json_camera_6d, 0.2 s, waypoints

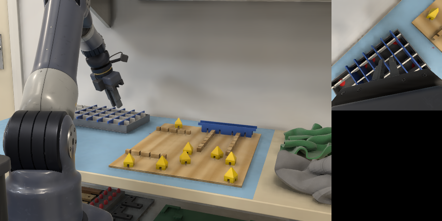R -170 -25 1366, 28 82 50, 71 18 -69, 16. Base. Camera 1171, 2 -97 -23
{"arm": {"position": [-0.170, -0.025, 1.366], "rotation": [0.652, -0.547, 0.526, 0.705, 0.182, -0.685], "gripper": 0.016}, "base": [0.000, 0.000, 0.000]}

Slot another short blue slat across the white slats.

{"arm": {"position": [-0.130, -0.020, 1.353], "rotation": [0.722, -0.526, 0.450, 0.618, 0.197, -0.761], "gripper": 0.016}, "base": [0.000, 0.000, 0.000]}
